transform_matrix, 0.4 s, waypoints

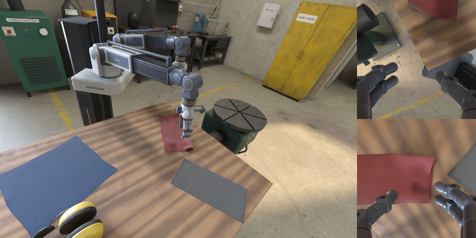R 553 -555 104, 0 -2 -100, 29 -96 2, 58, tips 0 -38 146, 12 37 147, -12 37 147. L 487 -194 168, 0 -1 -100, -97 -25 0, 59, tips 0 39 146, 12 -37 147, -12 -37 147. Camera 500 -1153 609, 3 80 -60, 99 7 14
right matrix: 0.956 0.293 0.005 0.553 0.293 -0.956 -0.024 -0.555 -0.002 0.024 -1.000 0.104; gripper: 0.058; thumb: 0.000 -0.038 0.146; index: 0.012 0.037 0.147; middle: -0.012 0.037 0.147
left matrix: 0.247 -0.969 0.003 0.487 -0.969 -0.247 -0.010 -0.194 0.011 -0.001 -1.000 0.168; gripper: 0.059; thumb: 0.000 0.039 0.146; index: 0.012 -0.037 0.147; middle: -0.012 -0.037 0.147

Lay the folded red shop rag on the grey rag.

right matrix: 0.974 0.225 0.002 0.549 0.225 -0.974 -0.023 -0.556 -0.003 0.023 -1.000 0.106; gripper: 0.059; thumb: 0.000 -0.039 0.146; middle: -0.012 0.038 0.147
left matrix: 0.247 -0.969 -0.003 0.482 -0.969 -0.247 -0.003 -0.188 0.002 0.004 -1.000 0.172; index: 0.012 -0.038 0.147
